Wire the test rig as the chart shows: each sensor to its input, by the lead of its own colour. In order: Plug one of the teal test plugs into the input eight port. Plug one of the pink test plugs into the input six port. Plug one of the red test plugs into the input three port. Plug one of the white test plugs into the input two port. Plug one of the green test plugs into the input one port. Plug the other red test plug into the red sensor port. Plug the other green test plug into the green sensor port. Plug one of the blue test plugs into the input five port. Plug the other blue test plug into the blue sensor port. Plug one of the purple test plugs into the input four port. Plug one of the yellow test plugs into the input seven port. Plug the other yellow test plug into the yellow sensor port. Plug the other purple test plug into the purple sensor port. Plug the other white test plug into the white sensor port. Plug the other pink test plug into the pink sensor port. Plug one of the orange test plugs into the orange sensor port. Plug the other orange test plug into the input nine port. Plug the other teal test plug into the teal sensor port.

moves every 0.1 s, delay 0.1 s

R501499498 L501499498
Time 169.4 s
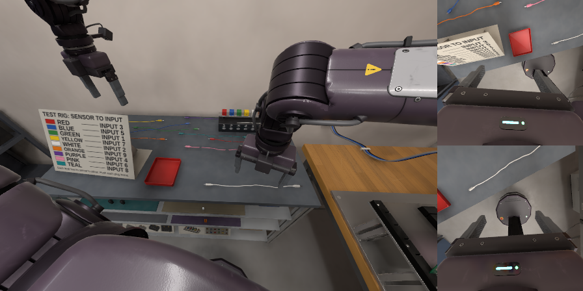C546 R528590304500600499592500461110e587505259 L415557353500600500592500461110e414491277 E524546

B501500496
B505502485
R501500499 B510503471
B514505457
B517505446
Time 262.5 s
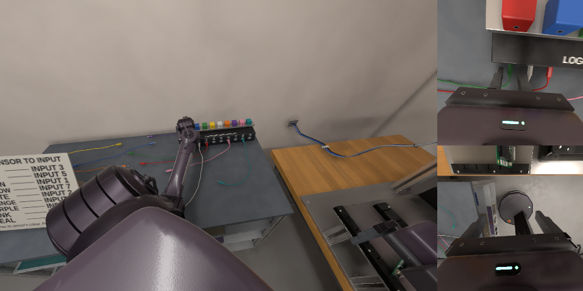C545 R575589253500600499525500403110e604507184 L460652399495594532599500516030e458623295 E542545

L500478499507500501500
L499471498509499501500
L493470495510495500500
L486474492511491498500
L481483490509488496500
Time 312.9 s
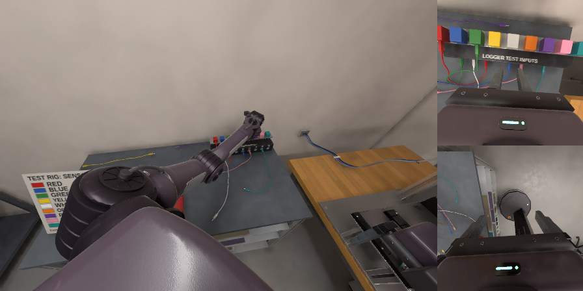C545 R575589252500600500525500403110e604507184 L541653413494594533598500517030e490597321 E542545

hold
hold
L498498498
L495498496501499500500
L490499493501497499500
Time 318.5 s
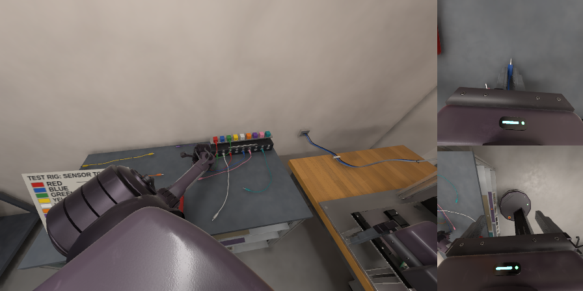C545 R575589252500600500525500403110e604507184 L457688377462593500498500600011e453621298 E542545

hold
hold
L499494500501500501500
L499487500502500503500
L500478499503501506500
L502471499504502508500
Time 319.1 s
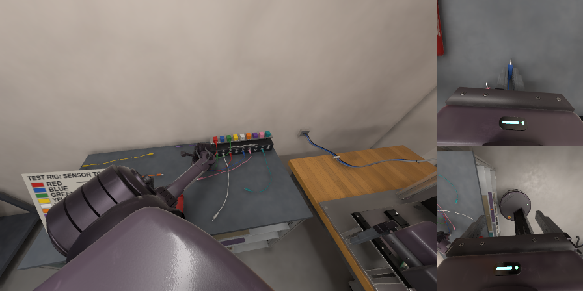C545 R575589252500600499525500403110e604507184 L457685378459591502499498600010e450620299 E542545

L507469500505507507500
L513471501505512506500
L518474502505514504500
L520476503504514502500
L520477503504515502500
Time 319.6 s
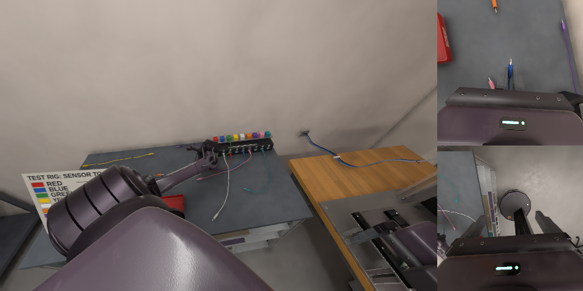C545 R575589252500600499525500403110e604507184 L464669379451585519518489598010e437614305 E542545

L520477503505515502500
L520478503505515501500
L520479503505515500500
L520481504505515500500
L521483505504515500500
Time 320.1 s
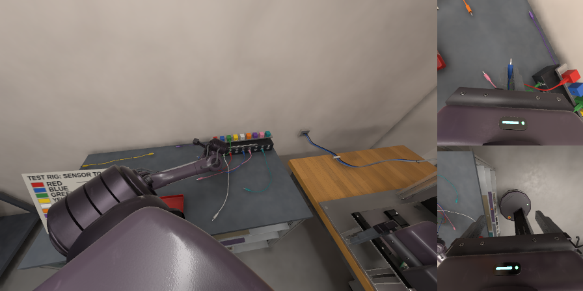C545 R575589252500600499525500403110e604507184 L477657381459581541548480586010e431608309 E542545

L521484506503516500500
L522486506502516499500
L522490507501516499500
L522492508501516499500
L521496510500516499500
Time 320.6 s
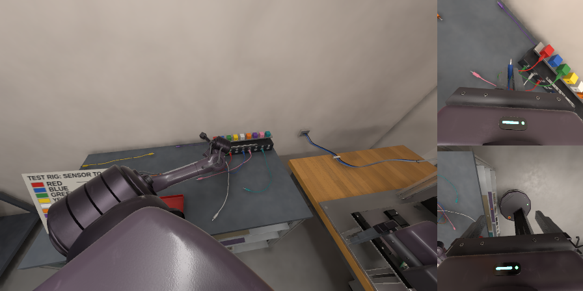C545 R575589252500600499525500403110e604507184 L489651386475580554571477567010e434612305 E542545

L520499511498516499500
L519503512497517500500
L519505513497517500500
L519507512497516501500
L519508513496516501500
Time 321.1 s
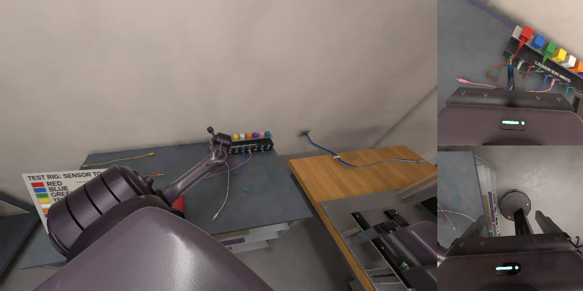C545 R575589252500600500525500403110e604507184 L498652393491583555587480545010e446621296 E542545

L518509514496516501500
L517510515495516502500
L514511519494514504500
L510511524492512505500
L502509525492507506500
